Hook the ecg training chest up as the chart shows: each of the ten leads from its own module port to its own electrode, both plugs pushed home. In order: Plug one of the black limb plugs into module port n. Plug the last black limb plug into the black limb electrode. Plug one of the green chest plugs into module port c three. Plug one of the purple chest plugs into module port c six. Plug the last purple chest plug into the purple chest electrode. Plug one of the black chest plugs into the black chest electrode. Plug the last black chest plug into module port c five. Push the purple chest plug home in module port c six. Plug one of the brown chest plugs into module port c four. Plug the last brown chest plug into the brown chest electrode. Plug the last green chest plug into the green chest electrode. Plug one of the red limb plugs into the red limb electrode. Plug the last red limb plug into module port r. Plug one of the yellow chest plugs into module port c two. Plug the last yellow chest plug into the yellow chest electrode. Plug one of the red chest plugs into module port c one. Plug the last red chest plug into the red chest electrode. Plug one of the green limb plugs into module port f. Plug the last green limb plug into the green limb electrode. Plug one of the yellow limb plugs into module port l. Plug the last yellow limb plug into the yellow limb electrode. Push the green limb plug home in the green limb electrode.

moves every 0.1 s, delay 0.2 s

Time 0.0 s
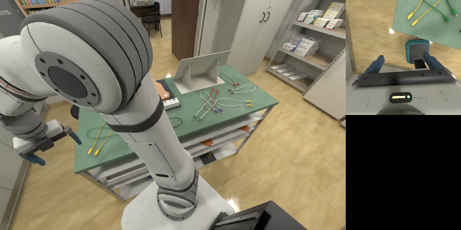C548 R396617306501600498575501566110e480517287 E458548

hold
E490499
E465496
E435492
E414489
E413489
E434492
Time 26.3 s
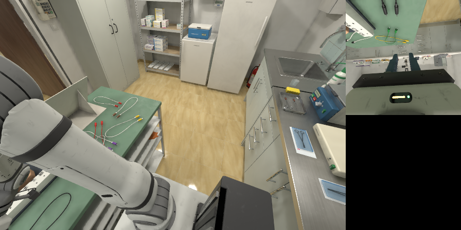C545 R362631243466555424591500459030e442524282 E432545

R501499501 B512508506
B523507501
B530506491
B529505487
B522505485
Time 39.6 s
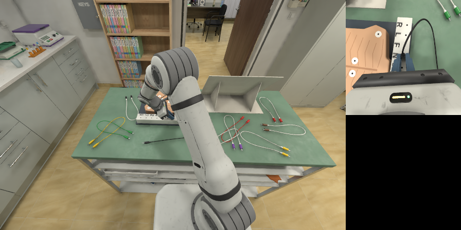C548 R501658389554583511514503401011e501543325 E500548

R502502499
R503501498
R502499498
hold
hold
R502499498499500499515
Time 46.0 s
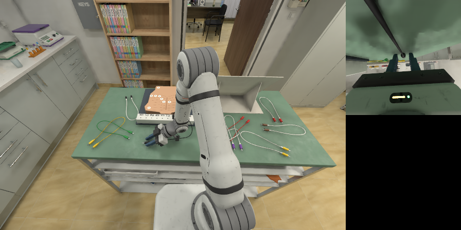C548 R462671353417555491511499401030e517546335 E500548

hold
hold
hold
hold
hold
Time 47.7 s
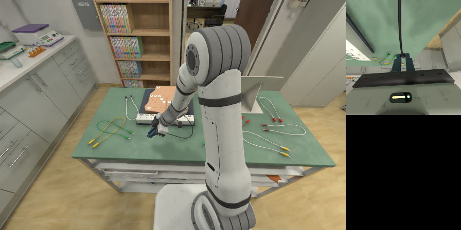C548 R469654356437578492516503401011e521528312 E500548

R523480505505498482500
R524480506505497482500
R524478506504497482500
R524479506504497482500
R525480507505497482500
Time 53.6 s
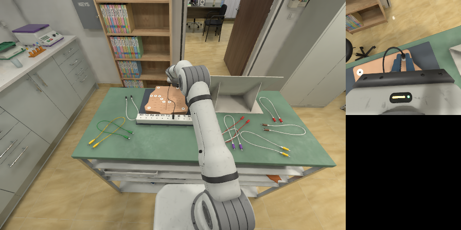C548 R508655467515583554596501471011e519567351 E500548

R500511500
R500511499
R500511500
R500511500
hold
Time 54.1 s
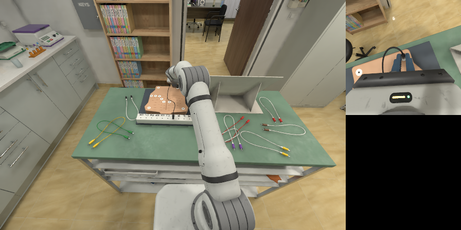C548 R508656467515583554596502471011e518568351 E500548

hold
R500510500
R500511500
R500512500
hold
R500513500
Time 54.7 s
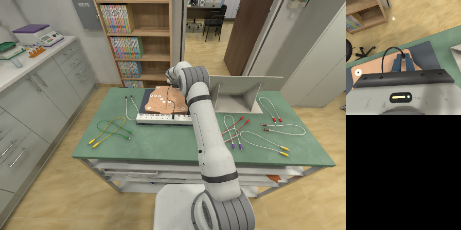C548 R508657467515583554596501471011e518568352 E500548

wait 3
R500514500
R500515500
R500516500
hold
hold
R500512500
R500508499
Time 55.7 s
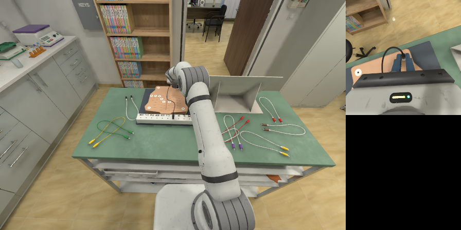C548 R508657468515582555596502471011e518568352 E500548

R500504499
R500502499
R500500499
R500499499
hold
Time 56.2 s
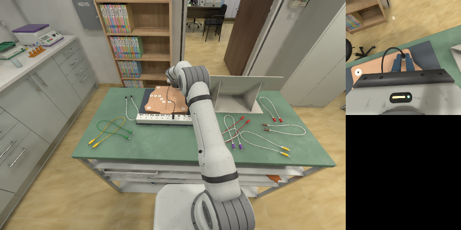C548 R508657467515583553596501471011e519568351 E500548

hold
R500499499500500500514
hold
hold
hold
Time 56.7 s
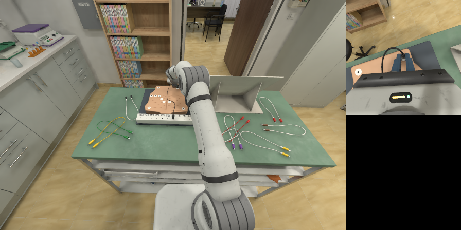C548 R508657466515583553596501471011e519568351 E500548

hold
hold
R500497498
R499491494
R497485490
R497481488
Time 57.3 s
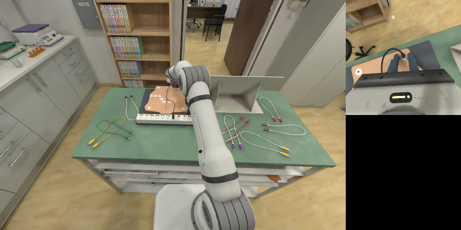C548 R508656466515583553596501471025e519567350 E500548

R498482488
R499486492
R499492496
hold
hold
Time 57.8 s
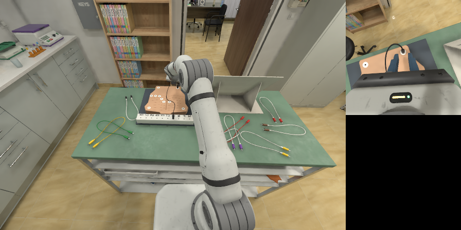C548 R506648461515583553596501471025e519559345 E500548

hold
R502493491498501501505
R504486481496502503500
R507476470494503505500
R509472462492504506500
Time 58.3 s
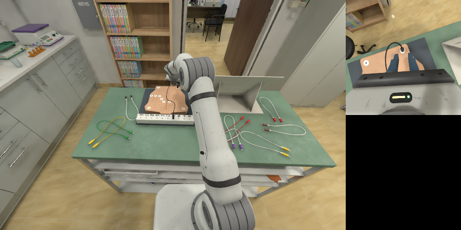C548 R507645458515585551595502470026e519557344 E500548

R508470458491504507500
R507472455491505508500
R511479453489506509500
R516487451487506510500
R519497452486506511500
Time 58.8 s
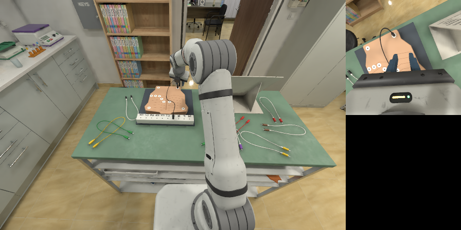C548 R510632440508591540593508463030e524540330 E500548

R520504453486507511500
R520507455486507511500
R520507456486507511500
R519507457486507511500
R519508458486507512500
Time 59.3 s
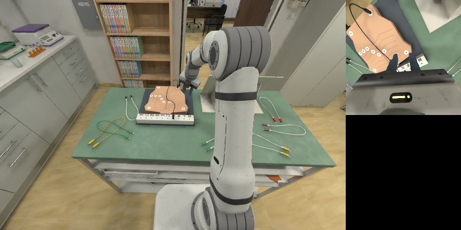C548 R521631412491598515584516448030e533530319 E500548

R519509458486507512500
R519509458486507511500
R519508456486507511500
R520506455486507511500
R520506456486507511500
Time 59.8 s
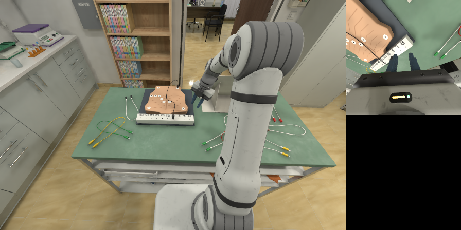C548 R531635390470595493573518433030e541527314 E500548

R520507458486506511500
R519509458486506511500
R519510458486507511500
R517515460486507511500
R515520463486506510500
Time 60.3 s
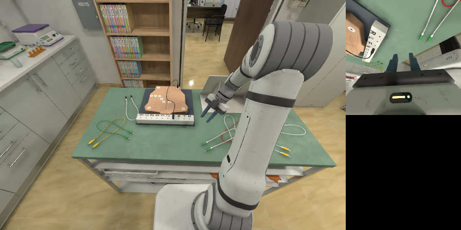C548 R542639366449583476560513421030e551527311 E500548

R511528465486506510500
R508533467487506510500
R503534472489506509500
R500531479491505507500
R499524484494503505500
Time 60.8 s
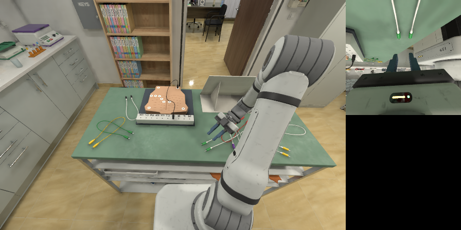C548 R548653347431563465548504412030e565535319 E500548

R501516489496502503500
R501508494498501502500
hold
hold
R500500500
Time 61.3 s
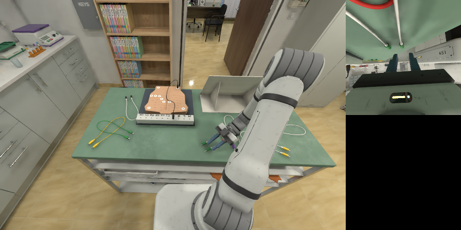C548 R548663341425555464543499410030e574544326 E500548

R500501500
R500505500
R500509500
R499511500
R499512500500500499500
R498512500
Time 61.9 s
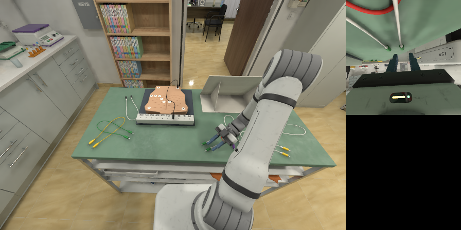C548 R548665341425555463543499410030e575546327 E500548

R498511500
R499507500
hold
hold
R500501500500500500469
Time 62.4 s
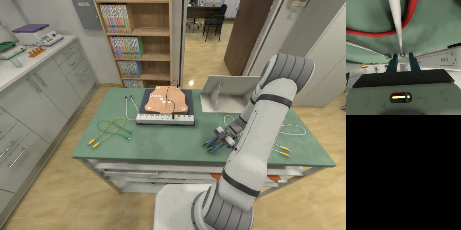C548 R547671341425555463543499410030e576550331 E500548

hold
hold
hold
hold
hold
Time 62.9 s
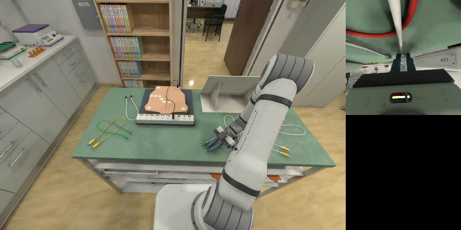C548 R548671341425555464543499410015e576550331 E500548

hold
hold
R500494499501499497500
R501486500502499495500
R502475502504500492500
R504469505505500490500
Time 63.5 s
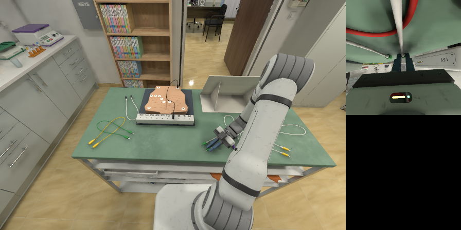C548 R548670341426556463544499410011e575548330 E500548

R507465508506500488500
R509465509507500488500
R511468510507499487500
R512471511508499486500
R512471512508500485500
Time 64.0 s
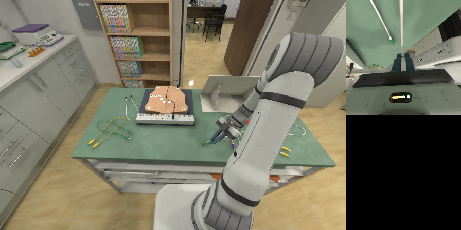C548 R551654344438573470543500410011e564531314 E500548

R513470512508500485500
R515471513508500485500
R516472513508500485500
R518473513507500486500
R520473514506499488500
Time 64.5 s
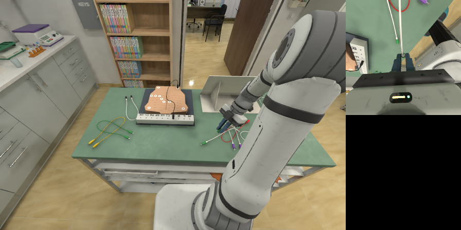C548 R558638351461590482544501410011e553520297 E500548

R520473516506499490500
R519474516505500491500
R520474515504500491500
R521475516504500492500
R520477516504500493500
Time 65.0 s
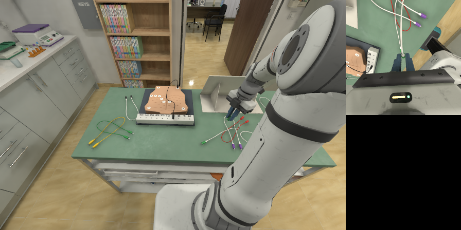C548 R567625358480598492545502411011e547517287 E500548

R517479515503500494500
R513484511502500495500
R509490507502500497500
R505495503501500498500
hold
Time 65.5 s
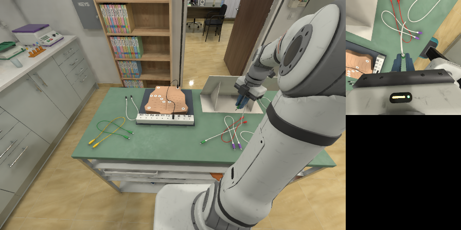C548 R578612366493600498545502411011e547517286 E500548

hold
hold
R499495499
R498489498
R498482499
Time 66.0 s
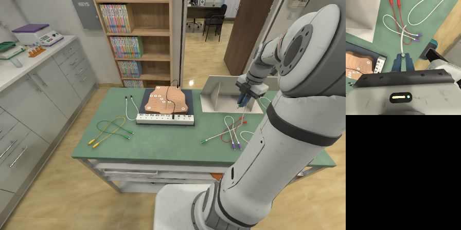C548 R580611367496600499545501411011e547517285 E500548

R498478499
R498476498
R499476497
R499477497500500501500
R499478498
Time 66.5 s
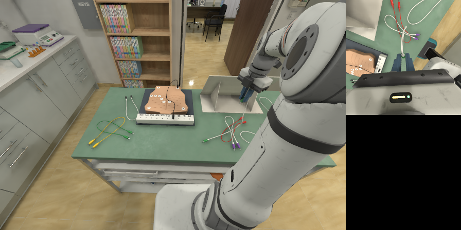C548 R578601367496600499545501411011e545516282 E500548

R498480498
R498482499
R498486500
R498490501
R499495501501500500500
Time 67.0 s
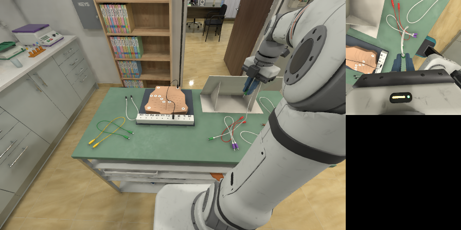C548 R578590366495600500545502411011e544515279 E500548

R500498500
hold
hold
hold
R502495501
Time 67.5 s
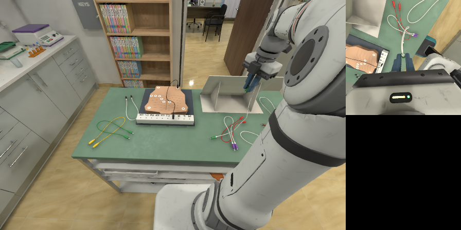C548 R577587366495600500545503411011e544515278 E500548

R504488502
R506481503
R507476504
R508474505
R509474505499500500500
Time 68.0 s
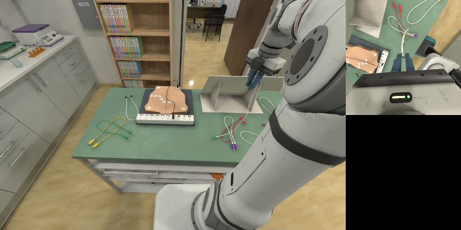C548 R579582367495600500545503411011e544515278 E500548

R510475504
R510475503
R509474502
R508475503
R507478503
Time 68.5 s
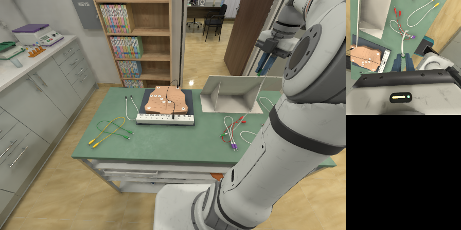C548 R583570369495600500545502411011e546516282 E500548

R506481502
R505485501
R503489501
R502495501
hold
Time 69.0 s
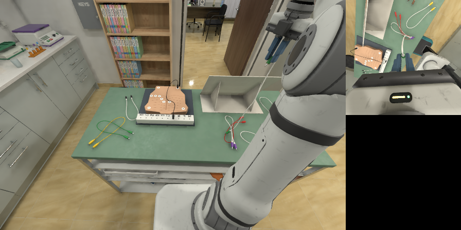C548 R587557370495600500545502411011e549517286 E500548

R500500500
hold
hold
hold
hold
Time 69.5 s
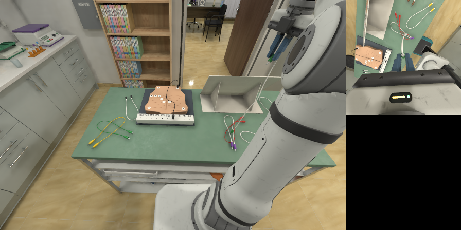C548 R588556370495600499545502411011e549517287 E500548

hold
hold
hold
hold
hold
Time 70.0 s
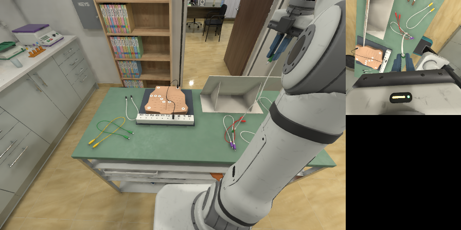C548 R588556370495600500545502411011e549517287 E500548

hold
hold
R498488500
R497476501
R497471500
R498474500500501500500
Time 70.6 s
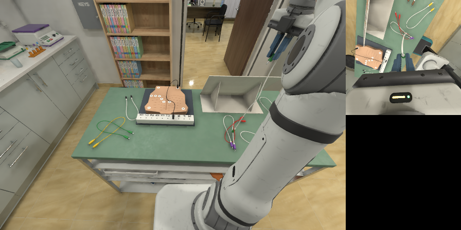C548 R588556370495600499545502411011e549517287 E500548

R499484500
hold
hold
hold
hold
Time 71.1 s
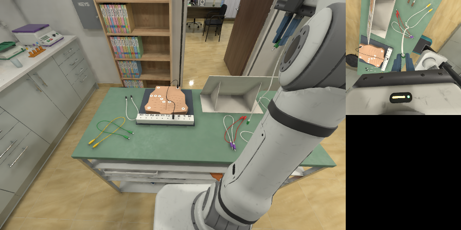C548 R586544370495600500544502410011e551518290 E500548

hold
hold
hold
hold
hold
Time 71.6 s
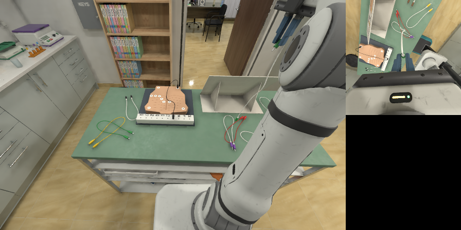C548 R586544370495600500544502410011e550518290 E500548

hold
hold
hold
hold
hold
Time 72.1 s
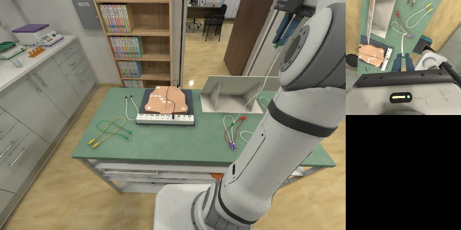C548 R586544370495600500544502410011e550518290 E500548

hold
hold
hold
hold
hold
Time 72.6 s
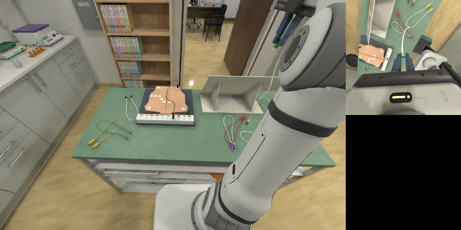C548 R586544370495600500544502410011e550518290 E500548

hold
hold
hold
hold
hold
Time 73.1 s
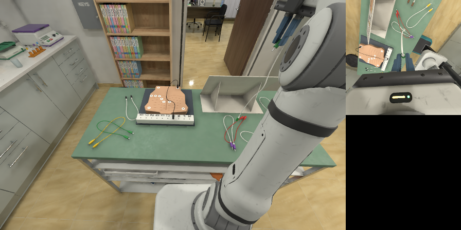C548 R586544370495600500544502410011e550518290 E500548

hold
hold
hold
hold
hold
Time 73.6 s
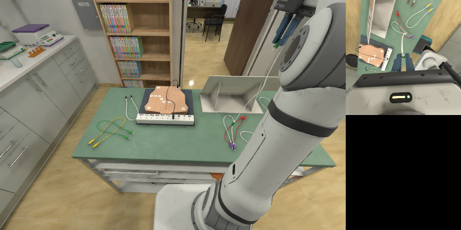C548 R586544370495600500544502410011e550518290 E500548

hold
hold
hold
hold
hold
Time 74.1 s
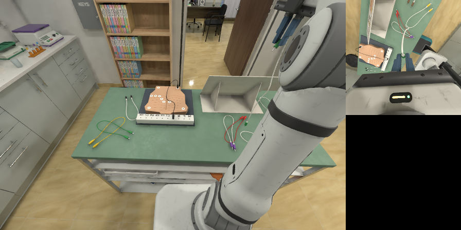C548 R586544370495600500544502410011e550518290 E500548

hold
hold
hold
hold
hold
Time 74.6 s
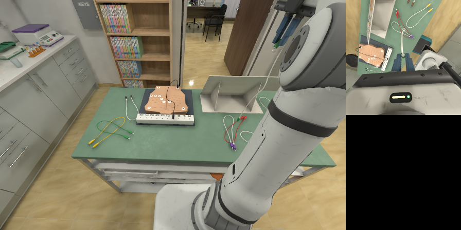C548 R586544370495600500544502410011e550518290 E500548

hold
hold
hold
hold
hold
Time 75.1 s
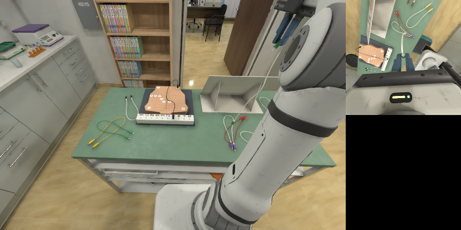C548 R586544370495600500544502410011e550518290 E500548

hold
R492500496
R483501492
R473501487
R467502485
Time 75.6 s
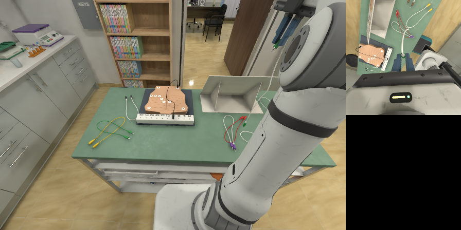C548 R585544370495600500544502410011e550518289 E500548

R465502483
R466502482
R467502482
R466502481500499500500
R465502482
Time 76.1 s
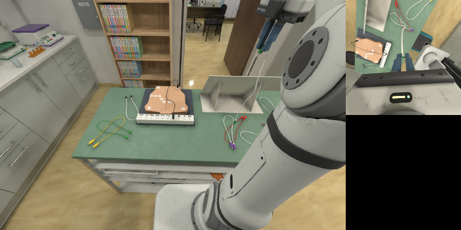C548 R569545362495600500544502410011e542515275 E500548

R464503482
R465505484
R467507486500500500500
R467511491501500499500
R467516497502500498500
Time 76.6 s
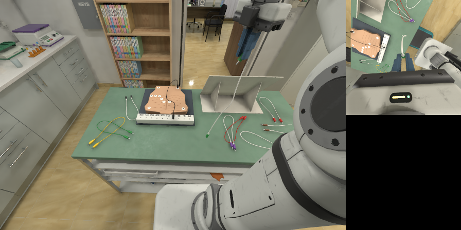C548 R550547352496600500545502411011e537514261 E500548

R470522503502500497500
R473526508502500496500
R476528511502500496500
R478529513503500496500
R479531513503500496500
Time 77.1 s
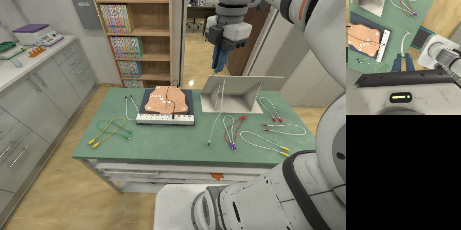C548 R533557352501600503545502411011e538514256 E500548

R479531512503500495500
R479531511503499495500
R478531511503499495500
R478529512503500495500
R478527513503500495500
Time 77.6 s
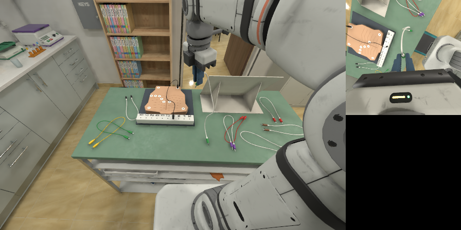C548 R522574358511599507545502411011e538514261 E500548

R479526513503500496500
R479527512503500496500
R480529512503500495500
R480530513503500495500
R479531513503500495500
